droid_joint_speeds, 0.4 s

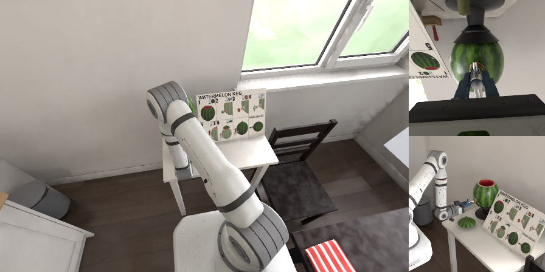R joints -28 61 128 28 -98 1, 591 163 166, 100 0 0, 0 100 -5, 25. Torso joints 609. Base. Head -10 50. Camera -1 136 837, 63 -11 -76, -17 -98 0

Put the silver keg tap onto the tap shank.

[0.00, 0.00, 0.00, 0.00, 0.01, 0.72, 1.00, 0.000, 0.000, 0.000, 0.000, 0.00, 0.00]
